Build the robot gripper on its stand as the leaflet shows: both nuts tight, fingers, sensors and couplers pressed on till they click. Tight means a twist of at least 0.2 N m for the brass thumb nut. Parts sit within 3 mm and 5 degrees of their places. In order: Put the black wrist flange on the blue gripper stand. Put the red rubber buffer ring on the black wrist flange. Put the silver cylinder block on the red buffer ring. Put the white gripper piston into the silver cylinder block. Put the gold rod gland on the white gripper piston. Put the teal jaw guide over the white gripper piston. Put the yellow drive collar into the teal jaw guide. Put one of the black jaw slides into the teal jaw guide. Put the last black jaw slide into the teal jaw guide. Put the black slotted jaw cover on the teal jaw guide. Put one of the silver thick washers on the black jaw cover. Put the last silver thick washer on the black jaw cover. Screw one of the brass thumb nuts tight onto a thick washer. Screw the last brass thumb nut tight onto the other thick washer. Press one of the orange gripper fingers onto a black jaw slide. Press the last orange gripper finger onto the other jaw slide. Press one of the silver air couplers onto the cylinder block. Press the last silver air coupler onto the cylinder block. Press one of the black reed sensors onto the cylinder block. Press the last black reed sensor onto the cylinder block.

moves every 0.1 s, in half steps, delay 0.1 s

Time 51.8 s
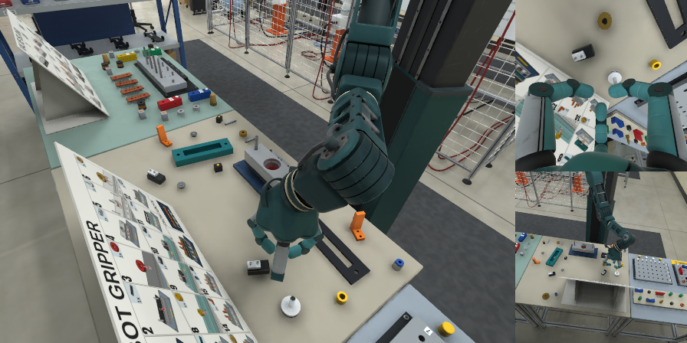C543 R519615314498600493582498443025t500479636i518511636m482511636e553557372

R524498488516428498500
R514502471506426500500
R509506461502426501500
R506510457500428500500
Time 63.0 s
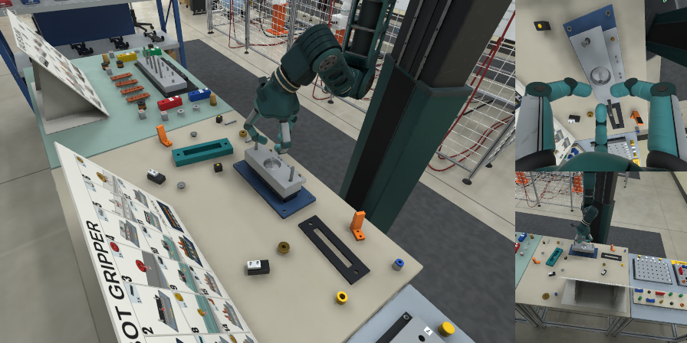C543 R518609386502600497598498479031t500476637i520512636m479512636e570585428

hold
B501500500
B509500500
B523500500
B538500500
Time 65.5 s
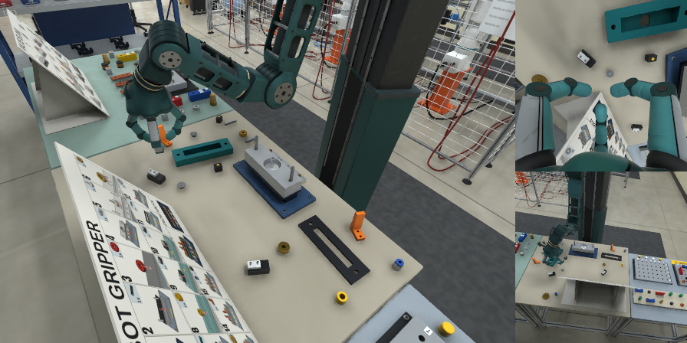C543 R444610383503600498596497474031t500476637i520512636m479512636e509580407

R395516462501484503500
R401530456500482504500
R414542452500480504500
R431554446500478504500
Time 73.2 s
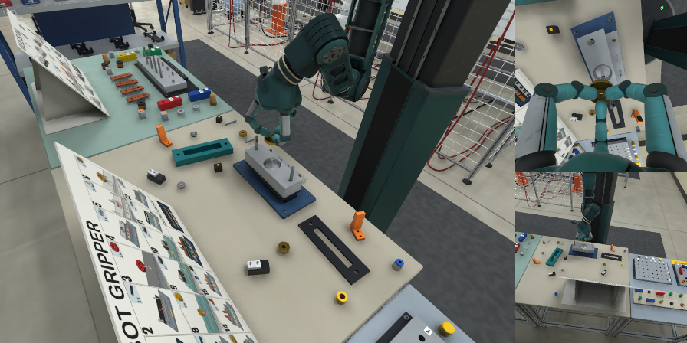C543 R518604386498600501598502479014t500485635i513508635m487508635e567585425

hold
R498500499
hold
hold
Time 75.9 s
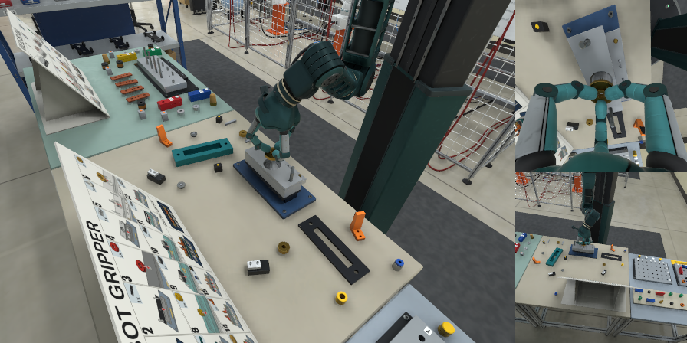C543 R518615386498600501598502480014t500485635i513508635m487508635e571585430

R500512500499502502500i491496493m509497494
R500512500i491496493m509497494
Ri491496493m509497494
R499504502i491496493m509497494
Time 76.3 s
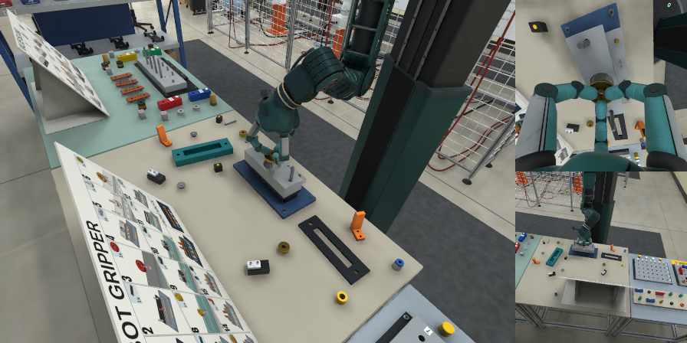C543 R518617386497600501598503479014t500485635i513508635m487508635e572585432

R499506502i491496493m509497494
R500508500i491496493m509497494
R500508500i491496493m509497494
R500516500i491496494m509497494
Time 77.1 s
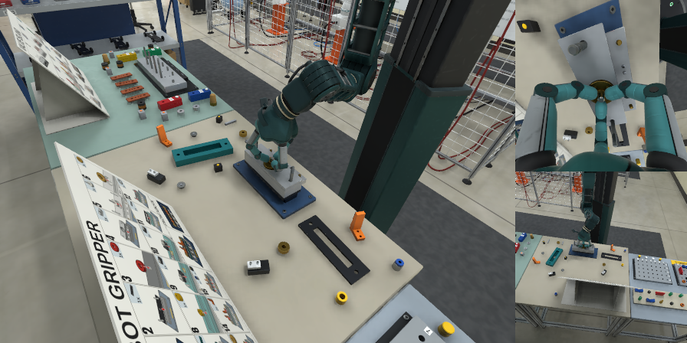C543 R517624386497600501598503479014t500485635i513508635m487508635e573584433

Ri491496493m509497494
Ri491496493m509497494
Ri491496493m509497494
Ri491496493m509497494
Ri491496493m509497494
Ri491496493m509497494
Ri491496493m509497494
R500502500t500504498i493497495m507498496
R500500500t500501499i497499498m502499498
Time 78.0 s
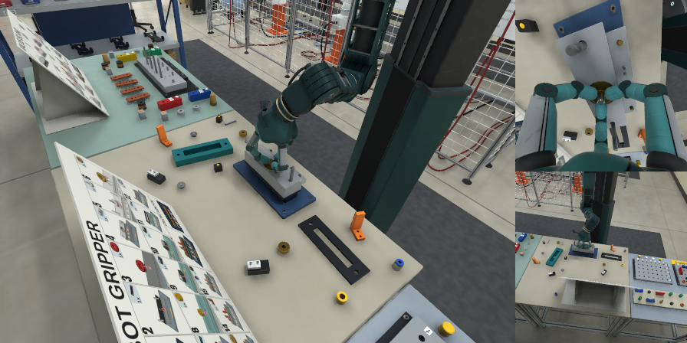C543 R518625386497600501598503479014t500485635i513508635m487508635e573584434

R500498500500498500500t500499500i501500500m499500500
R500500500500500500500t500498500i501501500m499501500
R500500500t500498500i502501500m498501500
Rt500495501i505503501m496503501
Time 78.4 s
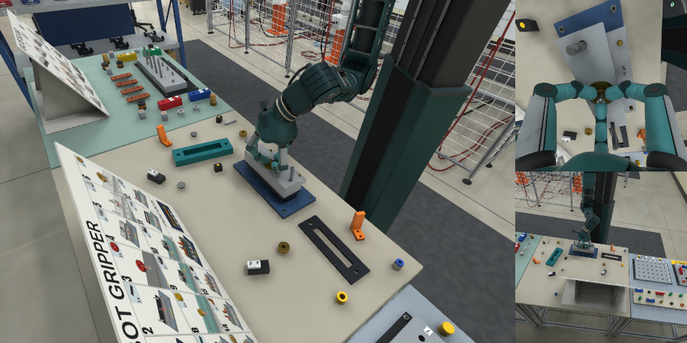C543 R518625386497600501598503479016t500483635i514508635m486508635e573584434

R500496500t500495501m496503501
R500482500
R500470500i502501501
R500478500m499501500
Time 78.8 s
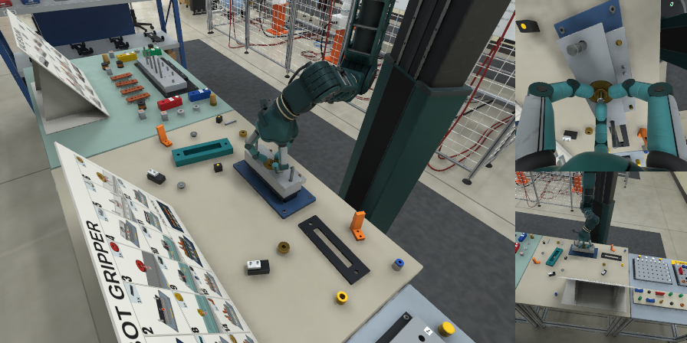C543 R518622386497600501598503479026t500478636i518511636m482511636e573584433

R500492500
hold
hold
R497478501t500497500i503501500m497501500
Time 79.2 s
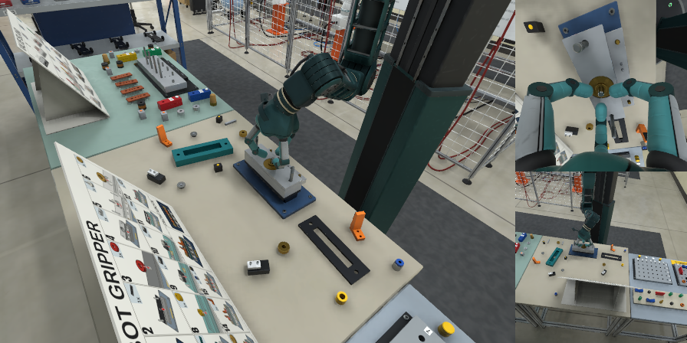C543 R518620386497600501598503479027t500478636i519511636m481511636e573585433

R489454506t500492500i507504500m493504500
R466448521501502498500t500488504i512507505m488507505
R445454536501504498500t500487510i514508512m485508513
R427472548501504498500t500483515i513507513m485509515
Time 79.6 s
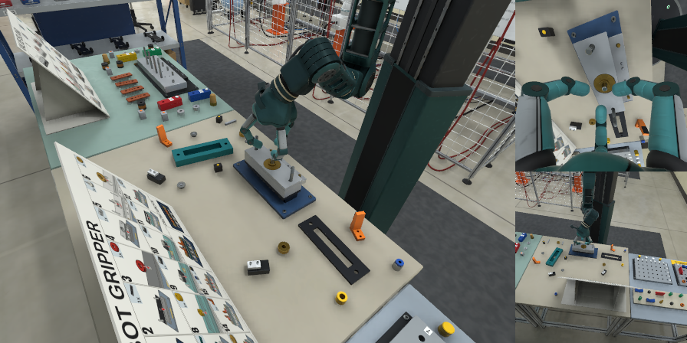C543 R513611389498600501597502478047t500468639i528516639m472516639e569585427

R416490554t500482511i515509510m485509510
R410500558500500500500t500481506i516509506m485509505
R404502561500496500500i512507502m489506501
R402500562500492500500t500493500
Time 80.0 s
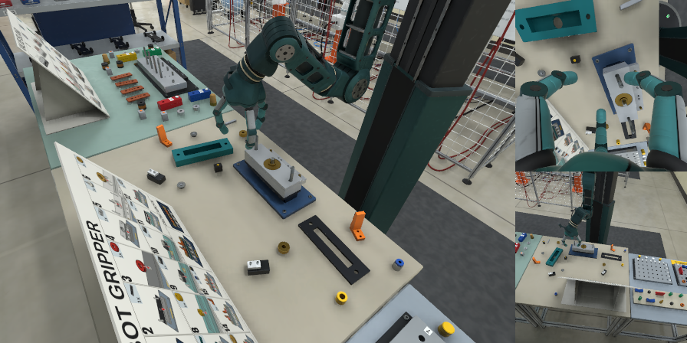C543 R494609401500600500597500477092t500445653i547527653m453527653e560585422

R402502562502490501500
R405516559502488501500
R416534554500486500500
R442564537500490500500
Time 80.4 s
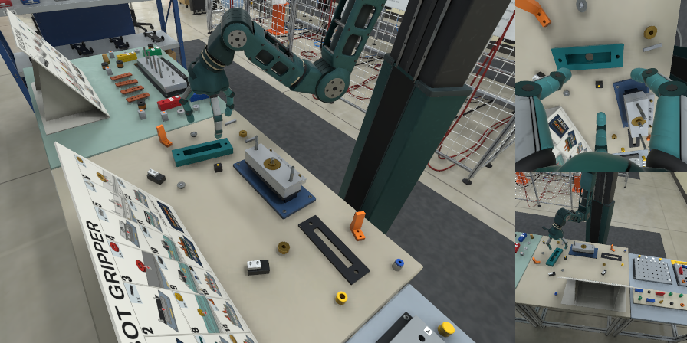C543 R473611414501600501599499485100t500441652i551529652m449529652e547582422

R472588517499494502500
R492580503
R501558498
R503534497
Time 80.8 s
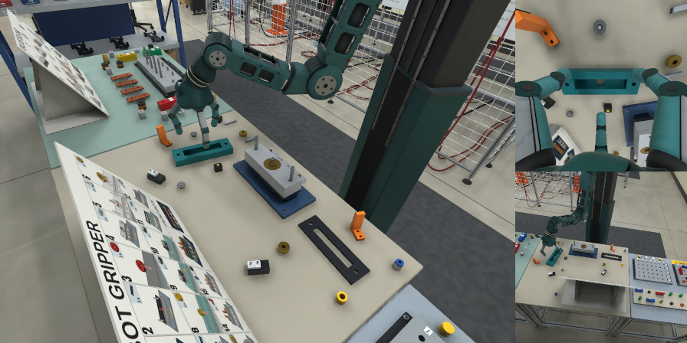C543 R467627418501600500599499489101t500441652i551529652m449529652e548583423

R503518499
R500508500
hold
hold
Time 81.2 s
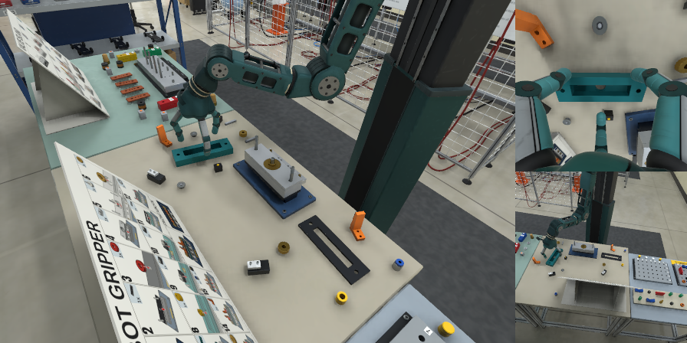C543 R467630418500600500599500489101t500441652i551529652m449529652e549583423

hold
hold
R501516498
R501532496500502500500
R501534498
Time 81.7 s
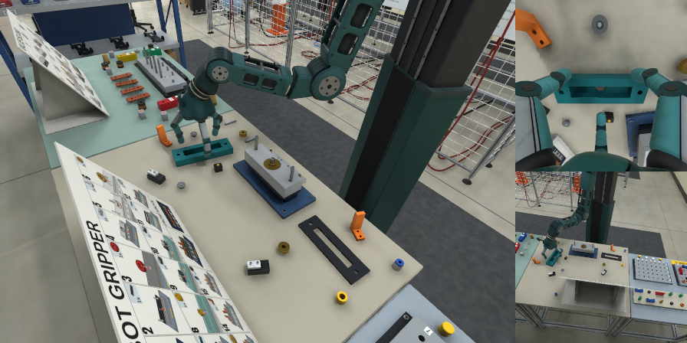C543 R467634418500600500599500489101t500441652i551529652m449529652e550583423

R500526500
R500514500
hold
hold
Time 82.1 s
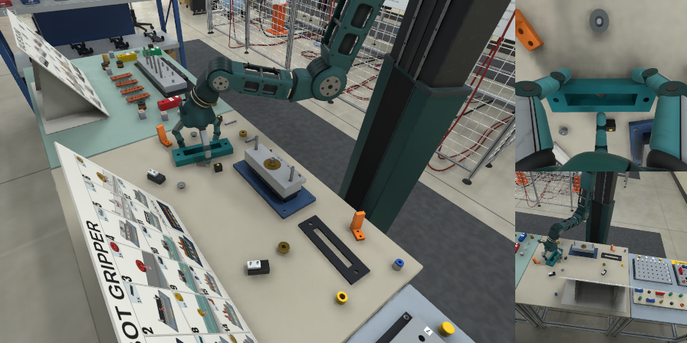C543 R467637417500600500599500488100t500441652i551529652m449529652e550583423

Rt500503500i497498500m503498500
Rt500509500i492496500m508496500
Rt500512500i489494500m511494500
Rt500510500i489494498m511494499
Rt500511494i490494494m511494494
Rt500505499i493496499m507496499
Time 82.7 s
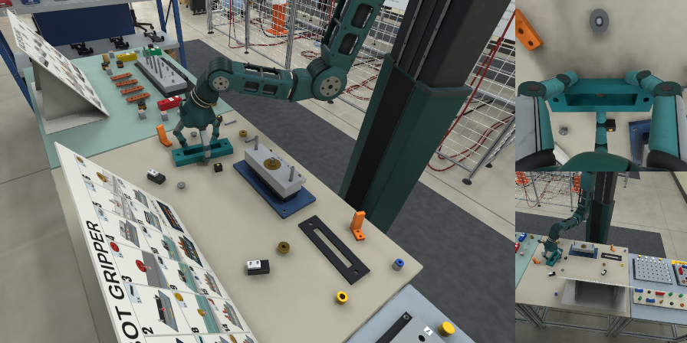C543 R467637418500600500599500488077t500453652i540523651m460523652e550583423

Rt500516497i479488496m522487495
Rt500526494i467481489m537479487
Rt500526492i466481486m538478485
Rt500523492i470483485m542476482
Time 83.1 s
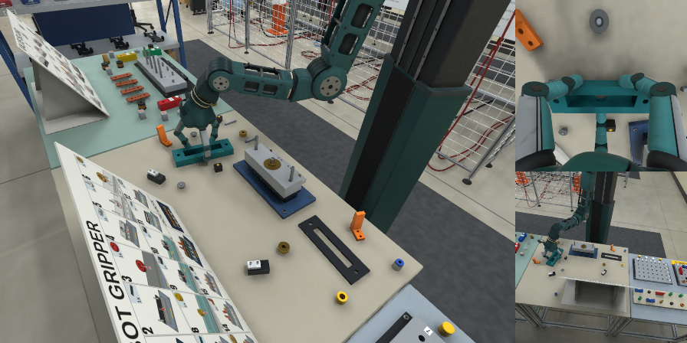C543 R467637418500600500599500488062t500465650i529517650m458524652e550583423

R500492500
R500482500i474485487
R498468499i476486487m545474481
R498460499t500515494
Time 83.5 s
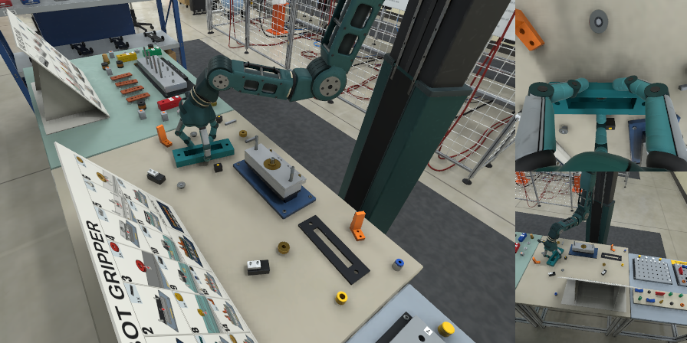C543 R467635418500600500599500488056t500470649i525514649m455526652e550583423

R500470500
R500486500
hold
hold
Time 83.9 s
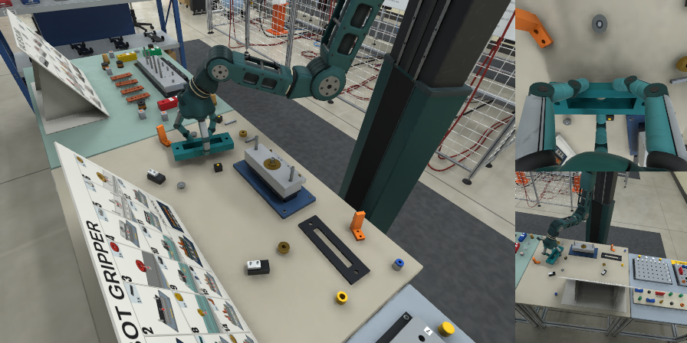C543 R467630417500600500599500489056t500470649i525514649m455526652e549583423

R506494496500516500500
R512490492500534500500
R519486486500550500500
R525482482500566500500
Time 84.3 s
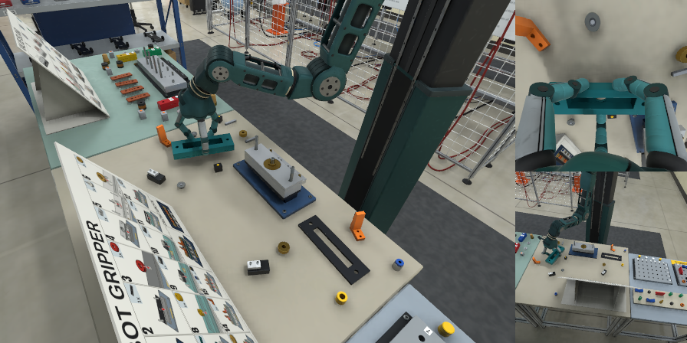C543 R469629416500600500596500471056t500470649i525514649m455526652e550583422

R525480480500574500500
R523480479500576500500
R522480479499578502500
R513478477498578506500
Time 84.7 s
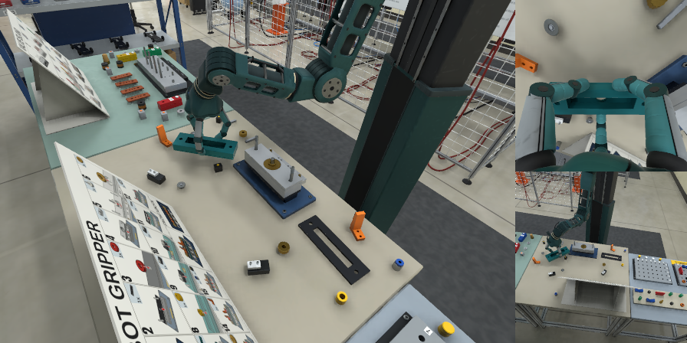C543 R474625412499600500566501425056t500471649i524514649m455526652e547582418

R483472472495572517500
R453468466490566530500
R433468462481560537500
R425468461473556541500
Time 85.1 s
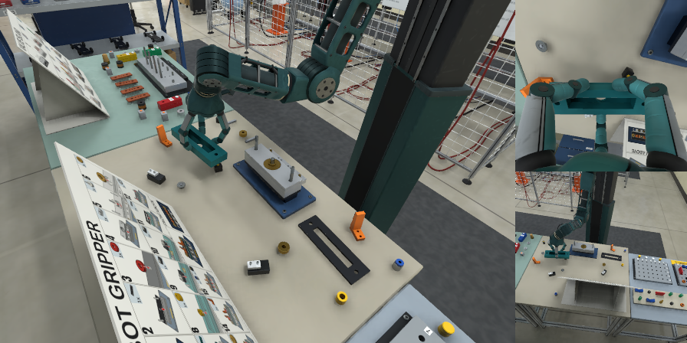C543 R468620405482598498518501402056t500471649i524514649m455526652e540580413

R431468462466556540500
R442470462460556536500
R457476461452554528500
R468478461448554522500
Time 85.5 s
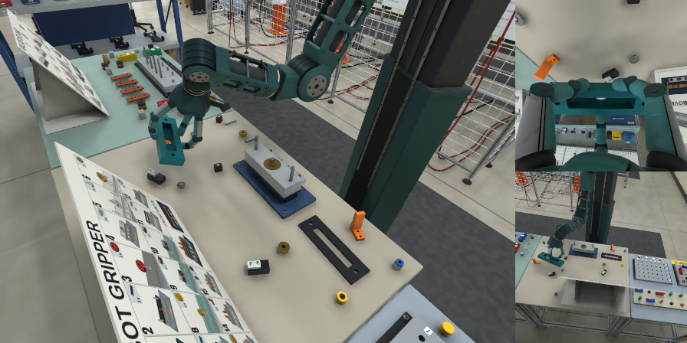C543 R453613396452587487479474406056t500471649i524514649m455526652e535578412

R480482459446554515500
R489484459445554508500
R499484461444554501500
R507484462444554495500
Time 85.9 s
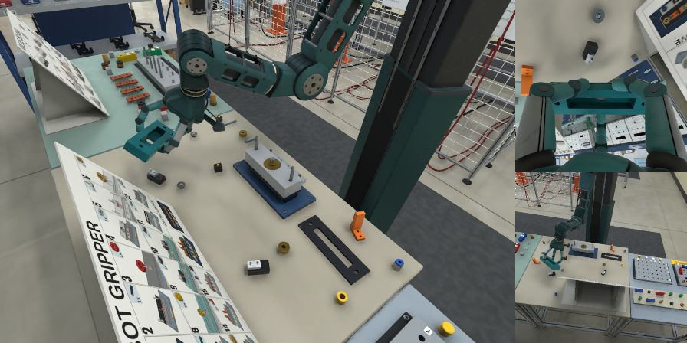C543 R449610387437574478449439440056t500471649i524514649m455526652e534577412

R514486460446552489500
R520488461446552485500
R528488464446552478500
R534488464449550471500
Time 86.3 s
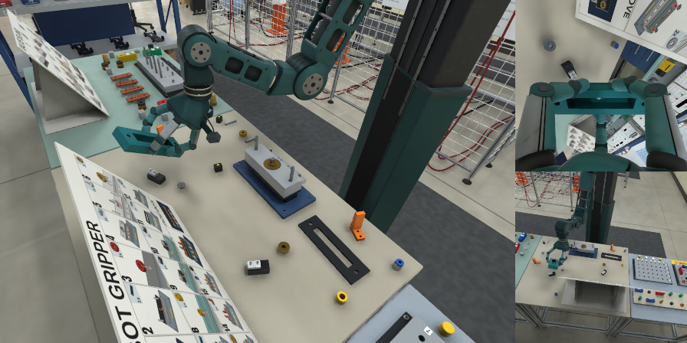C543 R452607378434571475428431494056t500471648i524514649m455526652e535578413

R538484464451548467500
R545482464452548463500
R553480470457546457500
R561478473460546454500
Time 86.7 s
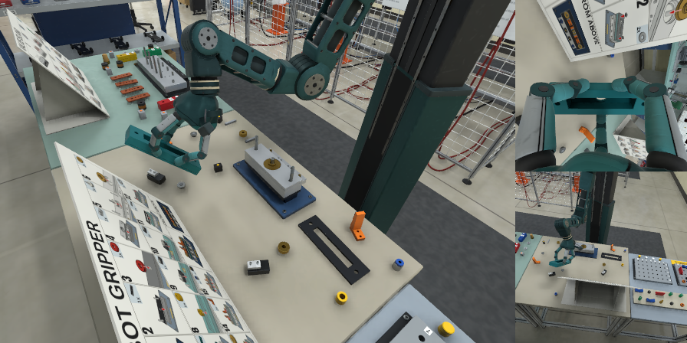C543 R461604370444578471420459544055t500471648i524514649m455526652e537579414

R568476480465546449500
R580474489470544445500
R589476504482544448500
R596484519495542448500
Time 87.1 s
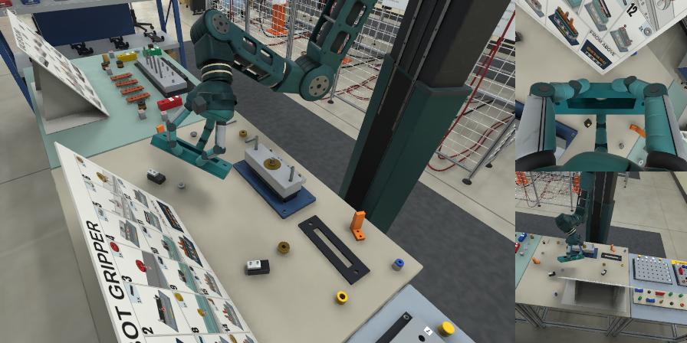C543 R478599366466588467434503575055t500471648i524514649m455526652e542581417

R599494533506538453500
R596502545518538460500
R595508549525546465500
R591514547527552470500
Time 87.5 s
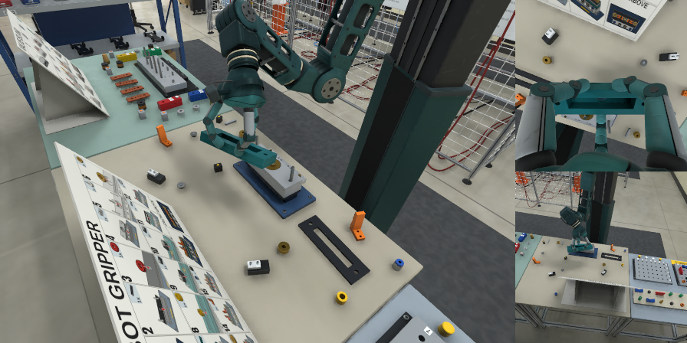C543 R499599374489598481464514592055t500472648i524514649m455526652e552583420

R569520538526540478500
R544524529520522487500
R523520518512508492500
R509512510504502495500
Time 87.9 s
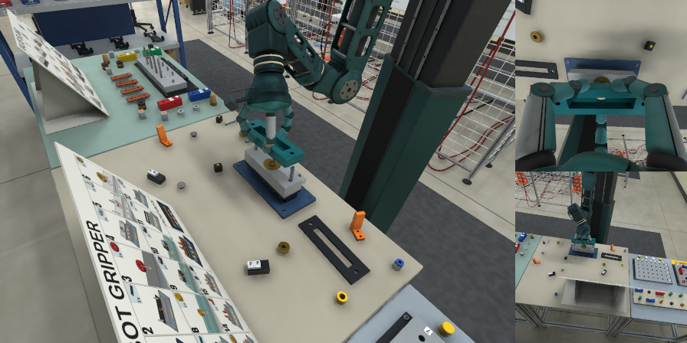C543 R513604382500600499489501599055t500472648i524514649m455526652e560585422

hold
hold
R502498501502500501500
hold
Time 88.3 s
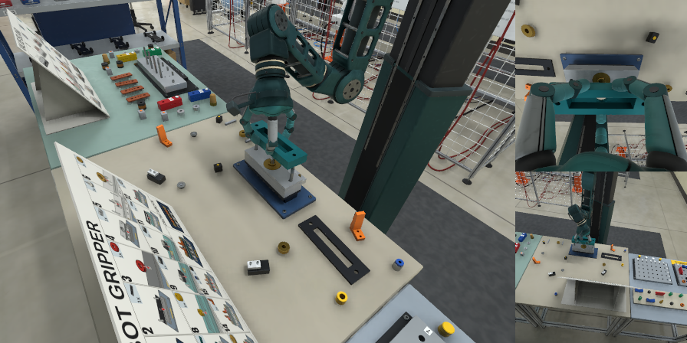C543 R514605383502600500490500599055t500472648i524514649m455526652e561585422

hold
hold
hold
R500504500
R500510500
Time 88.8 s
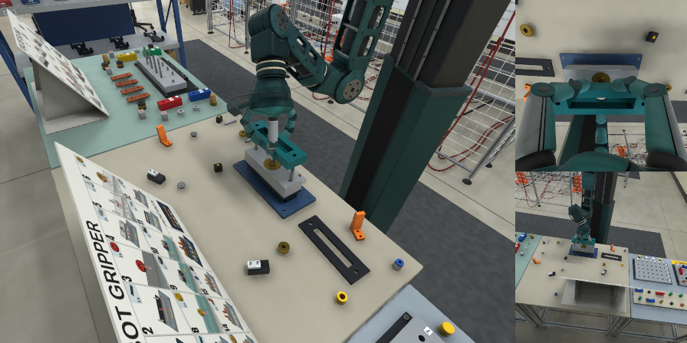C543 R514606383501600501490500599055t500472648i524514649m455526652e561585422

R500512500502502501500
R500510500
R500508500
R500506500
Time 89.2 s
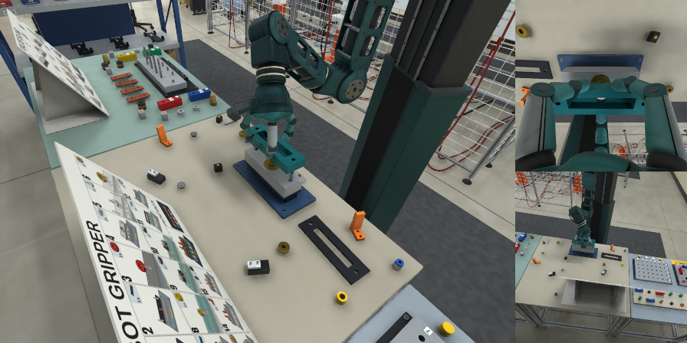C543 R514608383501600501490499600055t500472648i524514649m455526652e563585423

R500506500
R500504500
hold
hold
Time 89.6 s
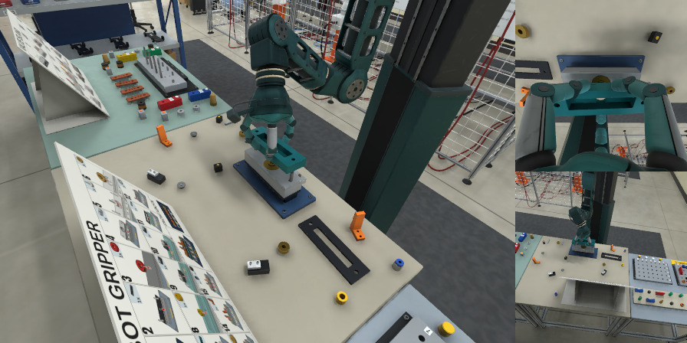C543 R514609383501600501490499600054t500472648i523513649m455526652e563585423

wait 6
R501496503
R501494503
hold
R497496503
